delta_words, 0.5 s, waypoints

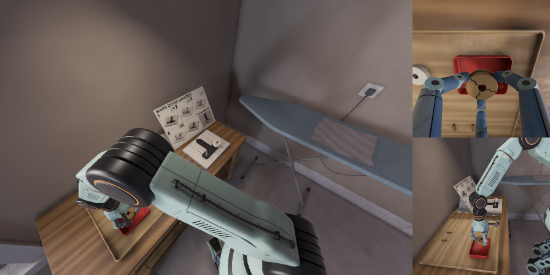R -355 707 153, 1 100 0, -94 1 -34, 50, tips 0 -32 146, 29 17 146, -28 16 146. Base. Camera 790, 0 75 66, 100 0 0

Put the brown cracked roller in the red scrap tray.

R left 1 down 19 near 1 tipaway 0 close 15t500512496i483492494m516491494 B500500500
